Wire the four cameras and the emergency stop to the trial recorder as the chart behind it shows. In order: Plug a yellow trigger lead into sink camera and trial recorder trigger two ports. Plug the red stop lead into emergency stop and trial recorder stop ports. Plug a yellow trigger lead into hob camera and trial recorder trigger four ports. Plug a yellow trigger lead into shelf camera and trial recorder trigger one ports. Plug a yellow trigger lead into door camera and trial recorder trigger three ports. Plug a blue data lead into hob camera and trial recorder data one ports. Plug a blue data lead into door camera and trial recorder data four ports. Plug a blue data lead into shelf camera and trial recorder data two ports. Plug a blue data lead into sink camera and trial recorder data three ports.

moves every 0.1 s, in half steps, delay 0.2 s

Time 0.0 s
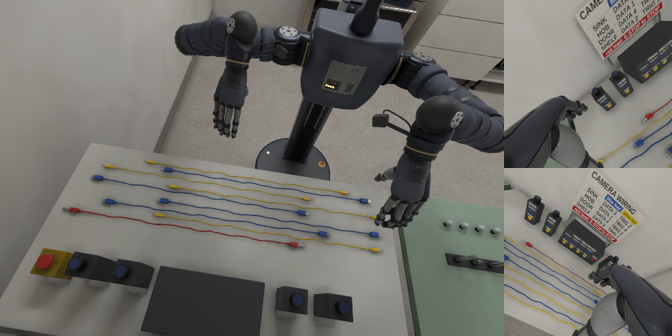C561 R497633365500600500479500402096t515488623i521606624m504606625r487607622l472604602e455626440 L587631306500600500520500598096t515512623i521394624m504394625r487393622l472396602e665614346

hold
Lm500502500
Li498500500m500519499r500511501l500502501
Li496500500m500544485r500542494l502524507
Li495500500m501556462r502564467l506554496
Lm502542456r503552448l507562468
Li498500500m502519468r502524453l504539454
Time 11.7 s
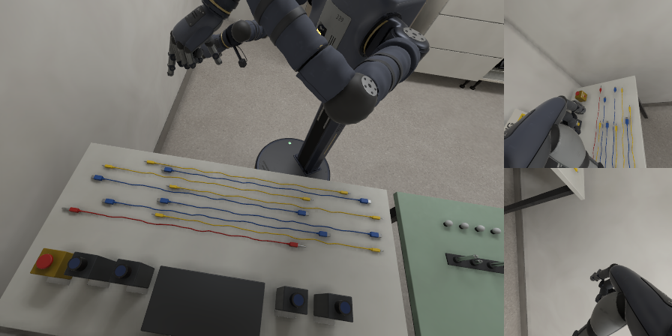C561 R463670483474577559409500459072t515488623i516605624m506544574r490540566l478539560e523663531 L470597375500600500591500541072t515512623i516395624m506456574r490460566l478461560e551580334

B500500467
L502500496 B500500476
R500498497 B500500485
L502500496
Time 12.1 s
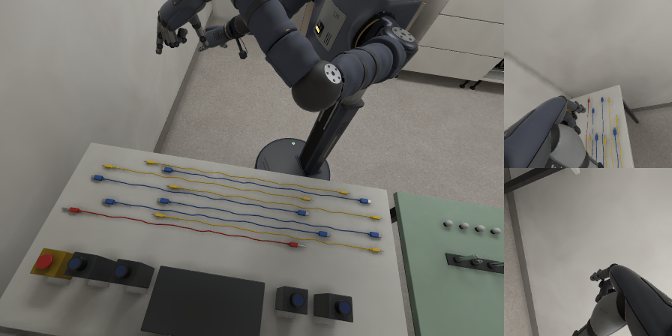C561 R467670498481577561405500470072t515488623i516605624m506544574r490540566l478539560e534663540 L462597391500600500595500530072t515512623i516395624m506456574r490460566l478461560e536580341

B505500499
R500500497 B514500501
B524500501
B534500501
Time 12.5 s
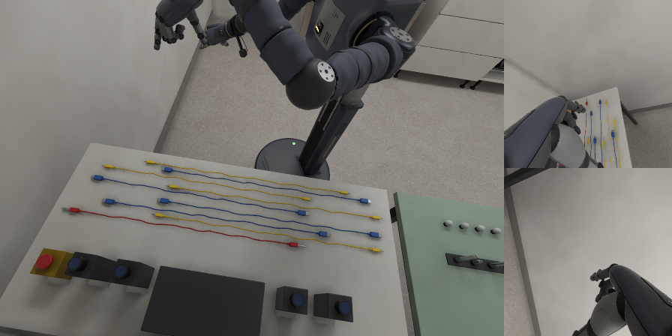C561 R467670499482577562404500472072t515488623i516605624m506544574r490540566l478539560e533664540 L459596392500600500596500528072t515512623i516395624m506456574r490460566l478461560e530580342

B543500501
B550500500
B556500500
B562500500
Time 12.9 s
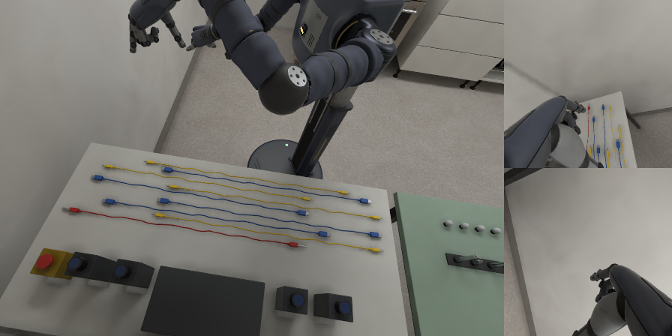C561 R449670494482577562404500472072t515488623i516605624m506544574r490540566l478539560e516664535 L441596387500600500596500528072t515512623i516395624m506456574r490460566l478461560e514580337

B566500501
B567500501
B567500501
B567500500
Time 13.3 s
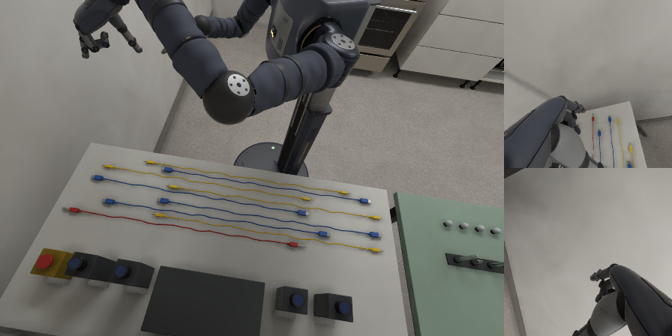C561 R425670487482577562404500472072t515488623i516605624m506544574r490540566l478539560e496664529 L418596380500600500596500528072t515512623i516395624m506456574r490460566l478461560e494580331

B565500500
L503498500 B560500500
B554500501
B548500501
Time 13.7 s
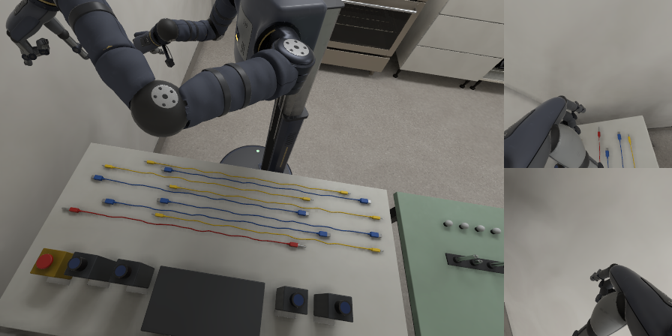C561 R394670478482577562404500472072t515488623i516605624m506544574r490540566l478539560e462664519 L387597370500600500596500528072t515512623i516395624m506456574r490460566l478461560e460580321

B540500500
B531500500
B521500500
B511500500
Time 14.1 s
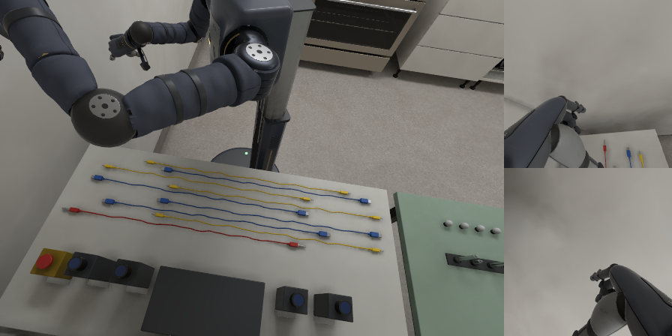C561 R376671472482577562404500472072t515488623i516605624m506544574r490540566l478539560e444664514 L369597365500600500596500528072t515512623i516395624m506456574r490460566l478461560e443580316

B503500502
B500500508
B500500517
B500500526
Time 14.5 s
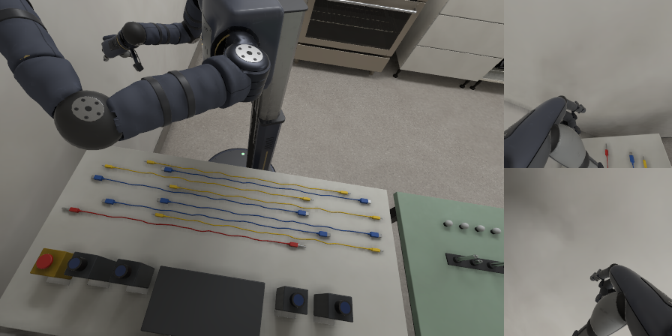C561 R374670471481577561404500471072t515488623i516605624m506544574r490540566l478539560e441664512 L368596364500600500596500529072t515512623i516395624m506456574r490460566l478461560e441580314

L496502495 B500500534
L499502496 B500500542
R502498499 B500500549
R503498498 L504498499 B500500556
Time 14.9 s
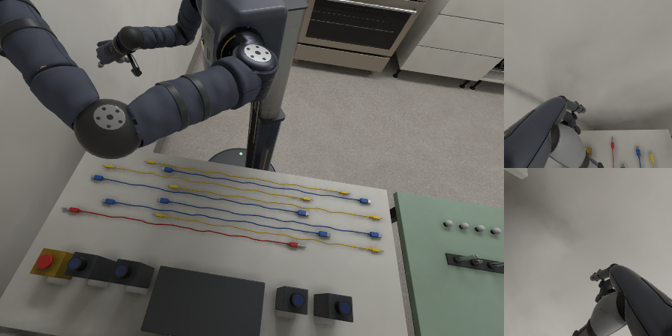C561 R370670460476577560407500463072t515488623i516605624m506544574r490540566l478539560e435664508 L373597353500600500593500537072t515512623i516395624m506456574r490460566l478461560e448580311

L503498498 B500500562
B500500568
R499500498 B500500572
B500500576
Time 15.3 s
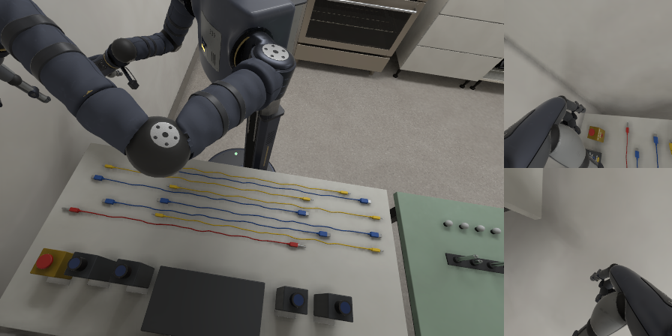C561 R367670432465577554416500445072t515488623i516605624m506544574r490540566l478539560e419664491 L391596328500600500584500555072t515512623i516395624m506456574r490460566l478461560e475580301

B500500578
B500500580
L503500500 B500500582
B500500582
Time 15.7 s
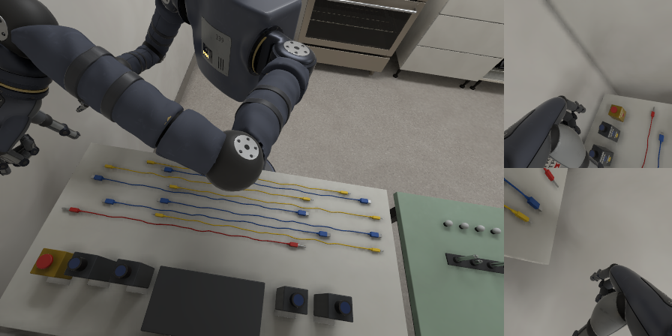C561 R368670404454577545429500429072t515488623i516605624m506544574r490540566l478539560e409664476 L414596307500600500571500571072t515512623i516395624m506456574r490460566l478461560e498580298

B500500581
B500500578
B500500575
B500500572
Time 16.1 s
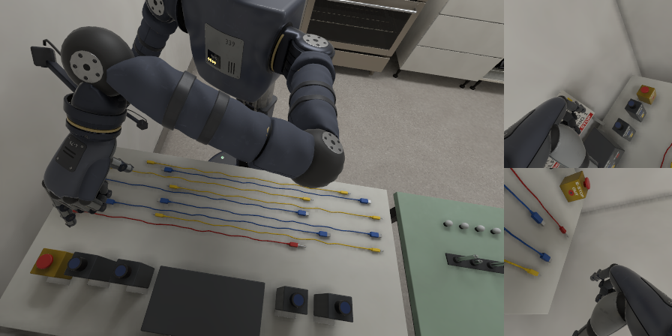C561 R380670368444577531452500412072t515488623i516605624m506544574r490540566l478539560e398664445 L450597287500600500548500588072t515512623i516395624m506456574r490460566l478461560e537580303

B500500567
L498498501 B500500562
B500500555
B500500548
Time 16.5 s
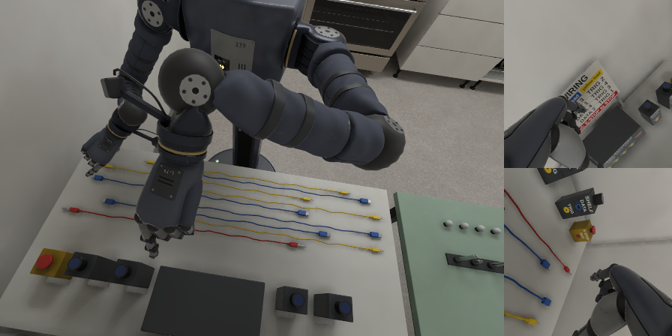C561 R394670344438577519471500404072t515488623i516605624m506544574r490540566l478539560e397664423 L480597279500600500529500596072t515512623i516395624m506456574r490460566l478461560e561580313

L497500502 B500500541
B500500533
R498500501 B500500524
R497500502 B500500516
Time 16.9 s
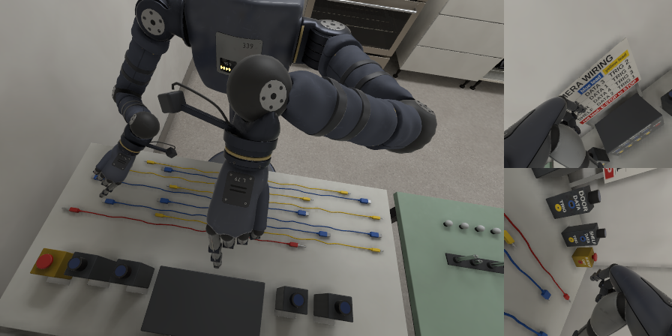C561 R405670332437577512482500402072t515488623i516605624m506544574r490540566l478539560e398664412 L497596278500600500518500598072t515512623i516395624m506456574r490460566l478461560e573580320

L496500501
hold
R498500501
hold
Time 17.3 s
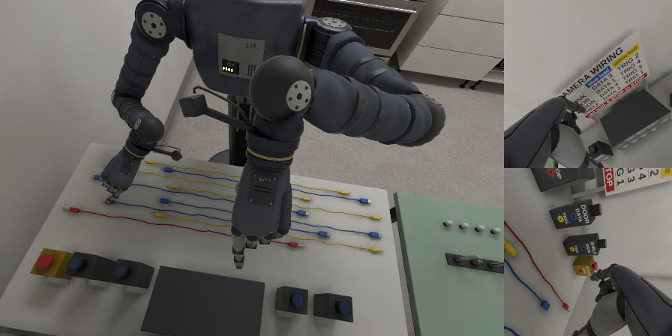C561 R408670328436576509486500401072t515488623i516605624m506544574r490540566l478539560e398664407 L503596278500600500514500599072t515512623i516395624m506456574r490460566l478461560e578580323

hold
hold
R506500498t500506502i500494502 L522502503500500497500t500494502i500506502
R509500495t500512501i500489501 L544506504499500496500t500488501i500511501
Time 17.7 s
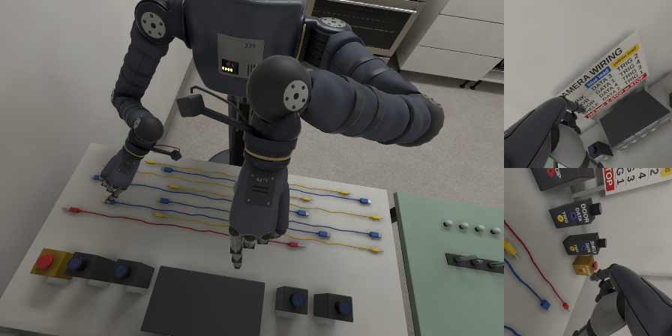C561 R408670329436577509486500401072t515488623i516605624m506544574r490540566l478539560e398664407 L503597278500600500514500599072t515512623i516395624m506456574r490460566l478461560e578580323

R514502495i500488501 L566516507499500493500i500512501
R515504493t500511500i500489500 L583526509498500491500t500489500i500511500
R519506492t500510500i500489500 L590536509499500488500t500489500i500512500
R519508492t500513500i500488500 L589544510499500486500t500487500i500513500
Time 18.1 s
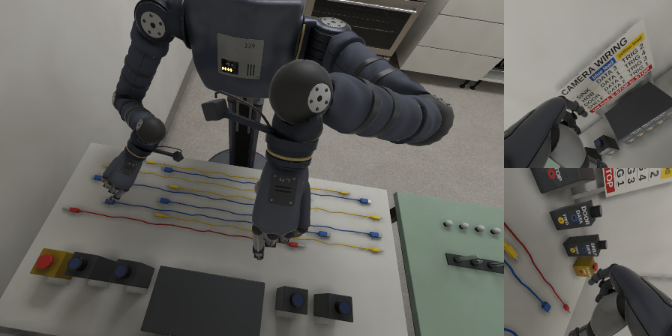C561 R410671327436577509486500401052t515500624i516592625m506544574r490540566l478539560e400665405 L516600279505600499514500599053t515500624i516408625m506456574r490460566l478461560e589583327

R518510491t500512500i500488500 L586548509499500486500t500488500i500512500e568522536
R520514490t500511500i500488500 L583554509499500488500t500489500i500512500e566524540
R524516489t500510500i500488500 L583556509499500488500t500490500i500512500e564524544
R526518488t500509500i500488500 L583560509499500486500t500491500i500512500
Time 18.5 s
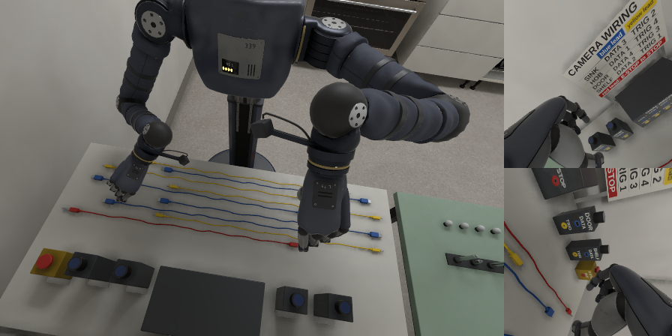C561 R415673325436577509486500401031t515514625i516577626m506544574r490540566l478539560e404666403 L535610281515599498514500599031t515485625i516423626m506456574r490460566l478461560e604588334

R524520489t500509500i500490500 L580560509499500486500t500491500i500505500
R524522489t500510500i499495500 L577564508497500487500i500503500
R523524490t500503499i500495499 L575564508497500487500t501491498i501511497m500500499r500500499l501500499
R523524490t501515496i502483495m500500498r500500498l501500498 L575566508497500487500t499498500i499503500m500500501r501500500l501500500
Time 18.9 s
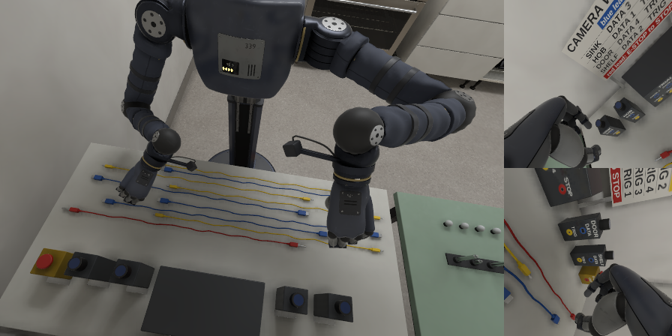C561 R420677323436576509486500401015t515524625i516566626m506544574r490540566l478539560e407668401 L551622283523597497514500599016t515476625i516433626m506456574r490460566l478461560e613593342

R523524490t500502499i500497499m501500500r500499500l501500500 L575568508499500488500t500493498i500507498m500500499r500500499l501500499
R523524490t501512497i502490497m500500499r500500499l500500499 L575568508499500488500t501483495i502514495m500500497r500499498l500500498
R520526490t499496502i498509503m500500501r500500501l500500501 L573570509499500486500t500498500i500501500m500499500r499500500l499500500
R518528491t500502500i500499500 L570570509497500487500t501494499i501505499m500500499r500500499l500500499
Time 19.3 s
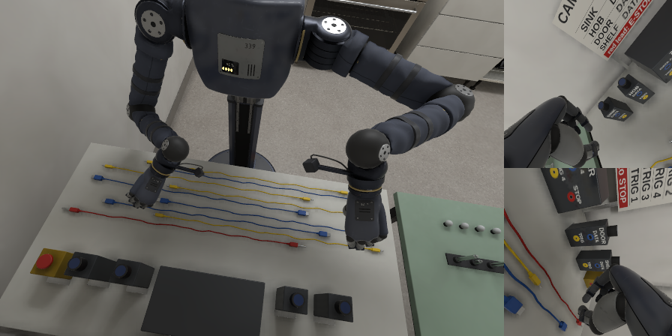C561 R425683321436576509486500401001t516534623i516556623m507544573r490540565l479539559e412670400 L570639285534594495514500599001t516466623i516443623m506456573r490460565l479461559e625599356

R517528492500498500500t499494502i498508502m500500501 L569572507497500487500t499510503i498488503m500500502r500500502l500500501
R517528492 L569574507497500487500l501500501
R517530492 L569576507497500487500
R515530493 L567576508497500487500i499497501
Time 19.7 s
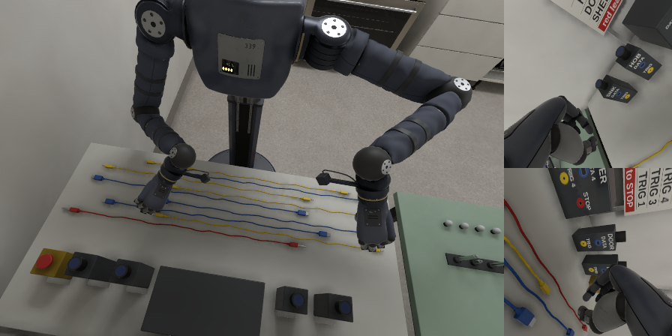C561 R429689318436576509487500401005t515532624i516561625m506544574r490540566l479539560e415671399 L586654287543590494514500599005t515468624i516439624m506456574r490460566l478461559e630602366

R514530495 L566576507497500487500
R511530494 L565576508497500487500
R508528497 L562578508499500488500e504506512
R506524498 L561580506499502488500e501506504
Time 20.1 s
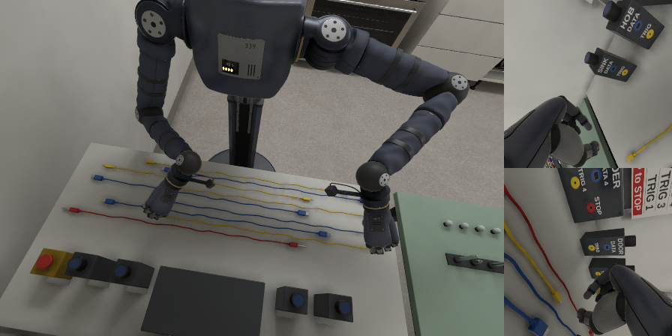C561 R432695317436576509487500401007t515530624i515562625m506544574r490540566l479539560e418672400 L599669288551586493514500599010t515471624i515436625m506456574r490460566l479461560e632603371

R504522499 L561582506497500487500e498512497
R503520498 L556584507497500487500
R502516499 L548582506497500487500
R502514499 L539576505497500490500
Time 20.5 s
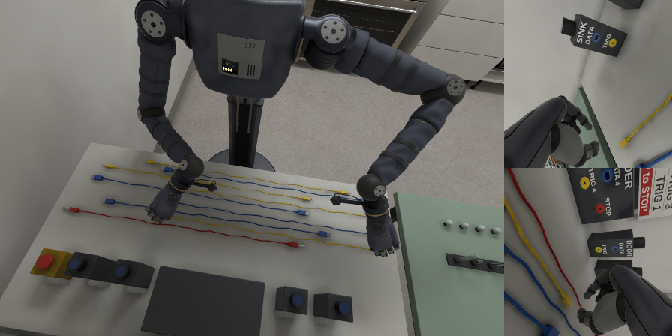C561 R433701317436576509487500401007t515530624i515562625m506544574r490540566l479539560e419673400 L615689290560580491514500599010t515471624i515436625m506456574r490460566l479461560e632606372

R502512499 L525560503
R500508500 L514542502
L506522501
R498502501
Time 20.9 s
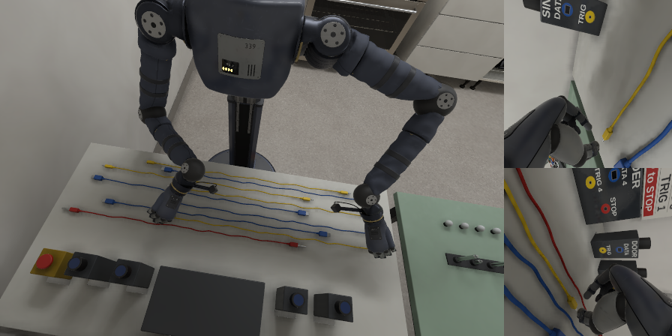C561 R434703316436576509487500401007t515530624i515562625m506544574r490540566l479539560e420673401 L621702290563577491514500599010t515471624i515436625m506456574r490460566l479461560e630611369

hold
hold
hold
L500500500502500499500
hold
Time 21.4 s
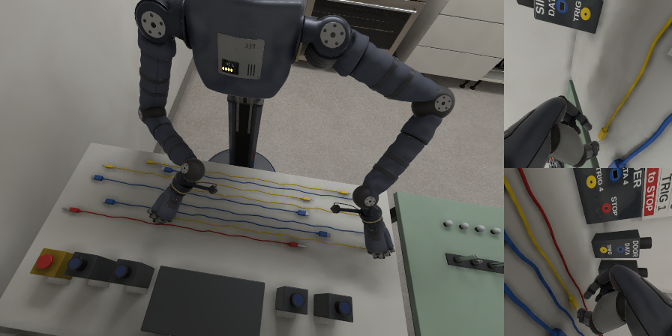C561 R434704316436577509487500401007t515530624i515562625m506544574r490540566l479539560e420673401 L621703290563577490514500599010t515471624i515436625m506456574r490460566l479461560e630612369

Le501510507
Le502518516
Le503522520
Le503522520
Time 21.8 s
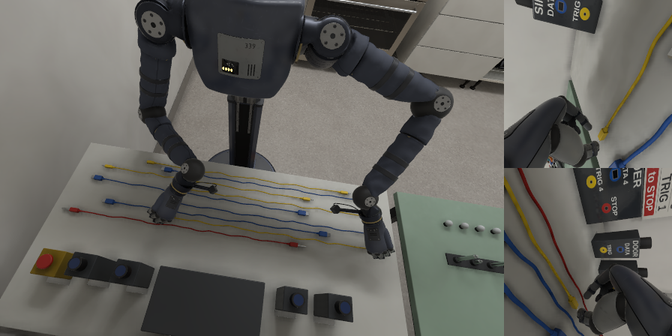C561 R433703316436577509487500401007t515530624i515562625m506544574r490540566l479539560e420673401 L621704290564577491514499599010t515471624i515436625m506456574r490460566l479461560e630613369

Le503522523
Le500522520
Le499522518
Le499526521
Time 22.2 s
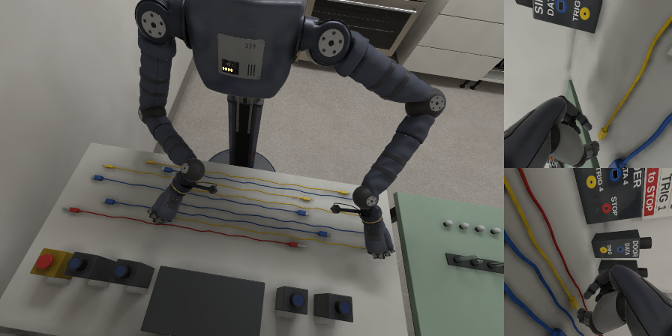C561 R434703316436577509487500401007t515530624i515562625m506544574r490540566l479539560e420673401 L621704291564577491514499599010t515471624i515436625m506456574r490460566l479461560e630619375

Le497528522
Le497528522
Le496530524
L497500500e492536526
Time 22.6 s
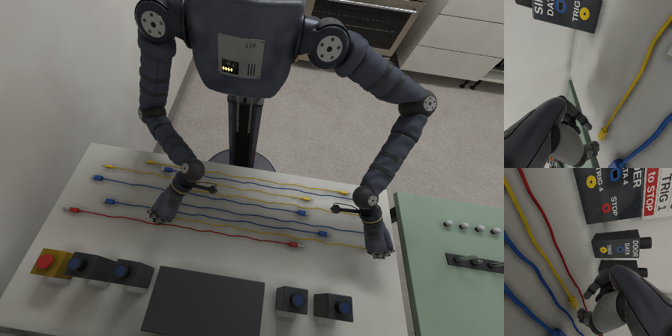C561 R434704316436577509487500401007t515530624i515562625m506544574r490540566l479539560e420673401 L622703290564577491514499599010t515471624i515436625m506456574r490460566l479461560e630625379

Le489538529
Le486542528
Le483546531
Le477552533
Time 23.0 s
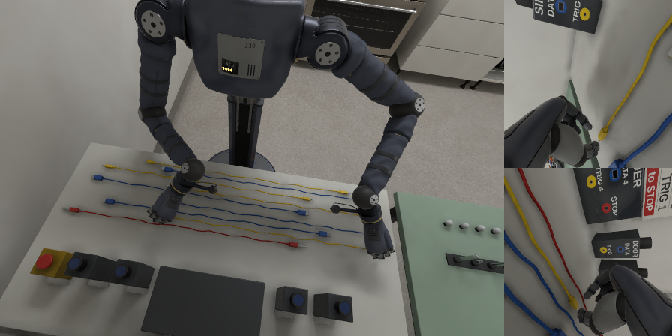C561 R434704316436577509487500401007t515530624i515562625m506544574r490540566l479539560e420673401 L621703290563577491514500599010t515471624i515436625m506456574r490460566l479461560e627633385

Le472554532
Le466556531
Le459560529
Le452560527
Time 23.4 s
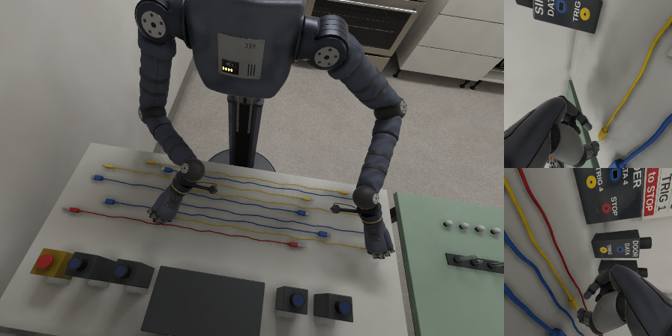C561 R434703316436577509487500401007t515530624i515562625m506544574r490540566l479539560e420673401 L621703290563577491514499599010t515471624i515436625m506456574r490460566l479461560e623642390

Le446560525
Le440558521
L500500500e439554517
Le456536509
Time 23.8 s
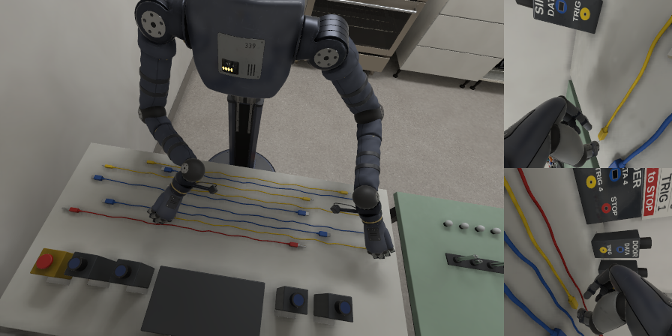C561 R434703316436577509487500401007t515530624i515562625m506544574r490540566l479539560e420673401 L621704291563577491514499599010t515471624i515436625m506456574r490460566l479461560e610658397

hold
hold
hold
R502512499t500498500i500503500 L500512500
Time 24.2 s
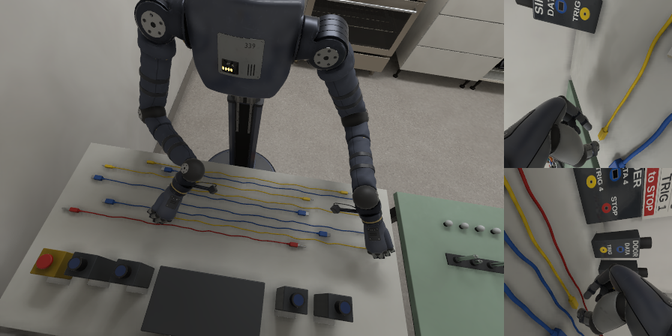C561 R434704316436577509487500401007t515530624i515562625m506544574r490540566l479539560e420673401 L621703290564577491514499599010t515471624i515436625m506456574r490460566l479461560e604662398

R500524497500502500500e500500497 L500524500500498500500
R500528497 L499528498
R499526498 L499526498
R500516500 L498516501
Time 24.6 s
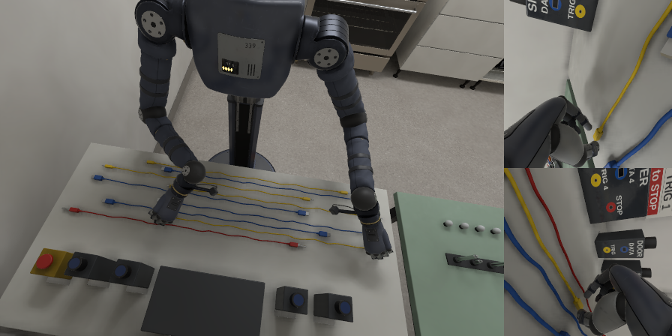C561 R434708316436576509486500401010t515529624i515565625m506544574r490540566l479539560e420673401 L621708290564577492513499599010t515471624i515436625m506456574r490460566l479461560e603663397

L500506503
Rt503500500
Lt501500500
Rt503504500i500497500 Lt501496500i501505500
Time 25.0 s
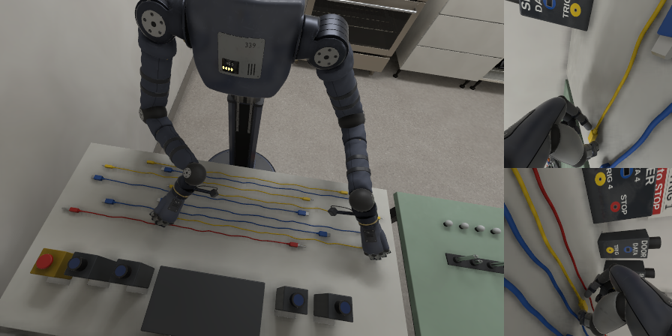C561 R434709316436576509486500401011t513529624i515565625m506544574r490540566l479539560e421673401 L621709290564576491514500599010t514471624i515435625m506456574r490460566l479461560e602664397

Ri500496500 Lt501495500
Rt502504500 Li501506500
Rt502505500i501495500 Lt500496500i501507499
Ri501494500 Lt500496500i501508499
Rt503505500i501494500 Lt500496500i501508499
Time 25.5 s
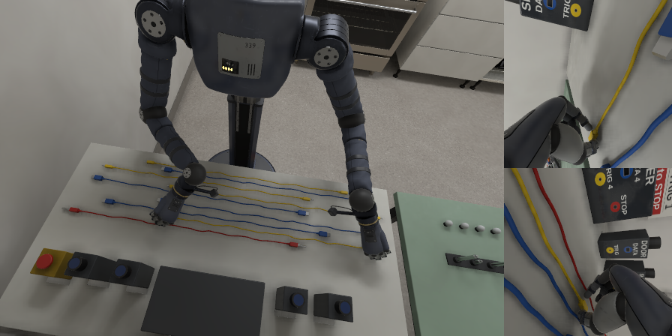C561 R434709316436576509486500401009t513529624i515564626m506544574r490540566l479539560e421673401 L621709290564576491514500599006t515467624i515437626m506456574r490460566l479461560e602664397

Rt502505500i501493500 Lt500496500i501507500
Rt502505500i501492499 Lt500498499i501505498
Rt502506500i501491499 Lt501492497i502510496m500500499r500500498l500500499
Rt502506500i502490499 Lt502486495i503516493m500500497r500500497l500500497
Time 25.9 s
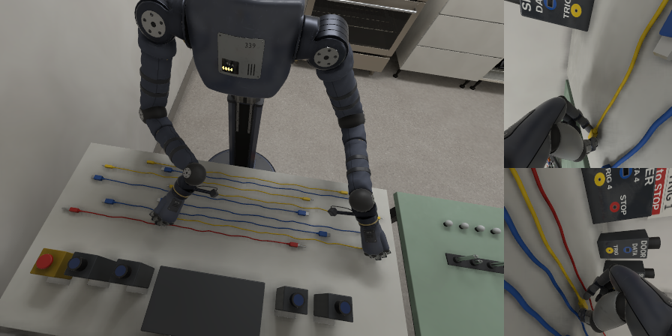C561 R434709316436576509486499401004t513533625i515561627m506544574r490540566l479539560e420673401 L621709290564576491514500599001t515464625i515441627m506456574r490460566l479461560e602664397

Rt502503499i501494498 Lt502485494i503517493l501500497
Rt503511497i502487496m500500499r500500499l500500499 Lm500500497r500500497
Rt503518494i503481493m500500497r500500497l501500497 Lt501486495m500500497r500500497l501499497
Rt504522493i504479492 Lm500500497
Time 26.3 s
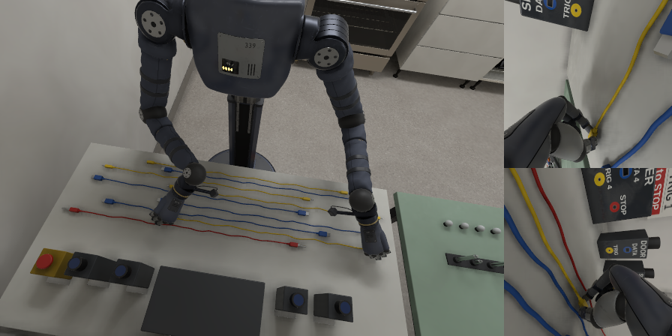C561 R434709316436576509486499401000t513535625i516556627m506544574r490540566l479539560e420673401 L621709290564576491514500599000t515463624i516442626m506456572r490460564l479461557e602664397

Rm500500497r500500497 Lm500500497r500500497
Rt505522493m500500497r500500497l501500497 Lm500500497r500500497l500500498
Rm500500497
Rt505523493m500500497r500500497 Lm500500497r500499497l500500498
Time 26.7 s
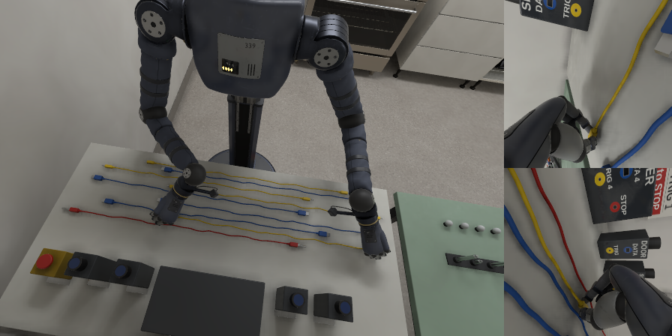C561 R434709316436577509486500401000t512533625i516552626m506544571r490540563l479539557e420673400 L621709290564576491514500599000t515463624i516442626m506456568r490460560l479460554e602664397

Rm500500497r500501497l500500498
R498504504t505525492i503480492m500500497l500500498 L500504503t502485495i503518493m500500497l500499499
R500484503t506526491i504479491m500500497r500501497l500501498 L500484503t502484494i503519492m500499498r499499499l500499499
R501458502t506527491m500500497 L500458503m500499498
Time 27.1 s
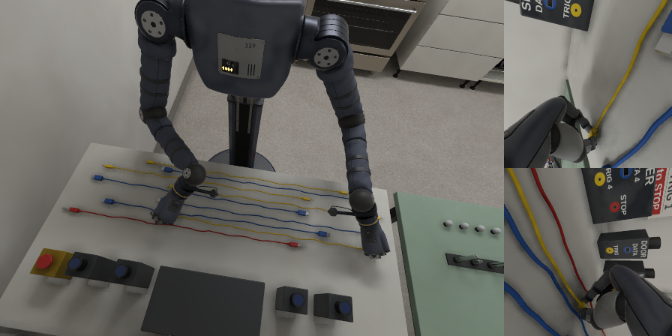C561 R434709316436577509486500401000t511533626i516552626m506544567r490540559l479539554e420673401 L621709290564576491514500599000t515463624i516442626m507456565r490459557l479460552e602664397

R506426498500498500500t506524492i501482492r500501498l500501499 L497424500t502486495i503516494r500499499l500499499
R512406496500496500500t506518495i501487495m500501498l500501499 L492406499500504500500t501491498i502510497r500499499
R521398494500490500500t506516496i501487495r499501499e497490464 L486398498500510500500t501492498
R529398492500484500500t506517496i500484494r499501499l500501499e500488457 L480396500500516500500t501490497i502512496
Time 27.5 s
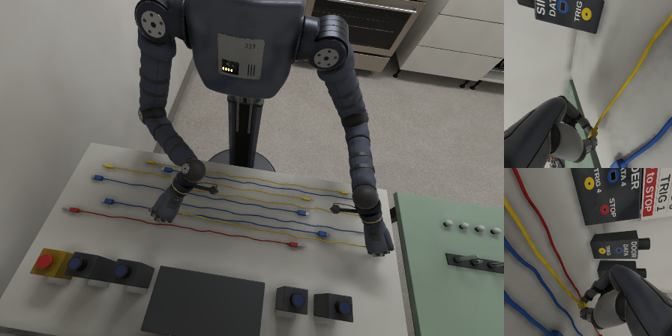C561 R435697316436577508487500401000t510535625i519553626m506544564r490541557l479540552e420672398 L621697290564577491514500599000t515463624i516443625m507455563r490458556l478459551e607660397

R540402489501478502500t506519495i503481493r499502499e508486451 L472398499500524500500t502488496i502513495r500499500
R550406486501474502500t506521494i504479492l500501500e517484447 L465402497500528500500t502485495i502515495
R559416482500470500500t506520494i503482493e523484444 L459412493500532500500t502484494i502517493
R566426477500466500500t507514496i498489496e525482445 L455424492501536502500t502482493i503518493
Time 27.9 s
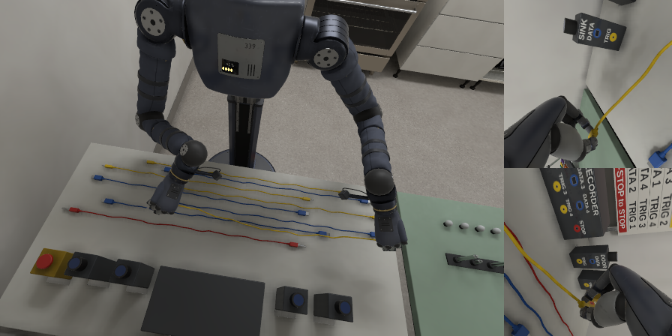C561 R441678314436576501498500400000t510535626i517554626m506545563r490542556l478541551e421670390 L616677290562576483526500597000t515464624i516443626m507455563r490457556l478458551e614654396

R567438476500464500500t509515496e525482450 L454438490501538502500
R567450476500464500500e522482457 L456452489500538500500
R564464475500464500500 L459468489500536500500
R563474474500462500500t506515496 L459476489498536501500
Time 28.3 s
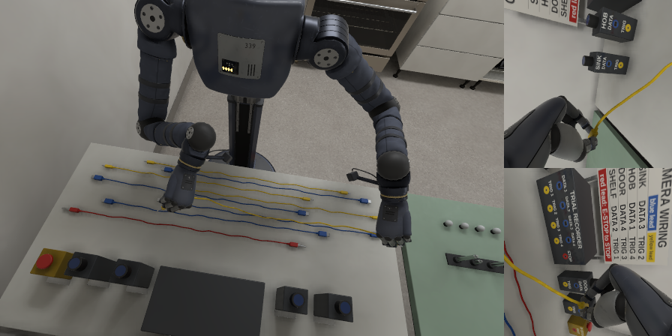C561 R455661309437576485523500403000t510534625i517553626m506545563r489543556l478542551e426666379 L607661288556577468550500587000t515463624i516443626m507455563r490457556l478458551e622644393

R559486472500462497500t505516496i501486495 L460486488500538503500
R558494473500462497500t505518495i501484494 L462494487501538502500
R553500474500462500500t506520494i502482493 L463502485500538500500
R550508474500462500500t506522493i502481492e484484482 L465508484500538500500
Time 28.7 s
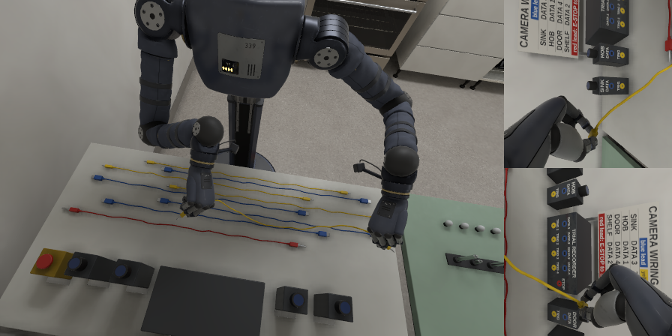C561 R471655301445576466552500415000t510534626i518553626m506545563r489543556l478542551e430663371 L596655284543576452575500567000t515463624i516443626m507455563r490457556l478458551e627635391

R548514473499462498500t507524492i503479491e468478479 L467516483500536500500
R545522473499462498500t507526491i503477490e472482486 L469522483498536501500e498496481
R541530471500462497500t508525491 L469528483500538503500e492506481
R539536472500462497500 L471534482501538502500
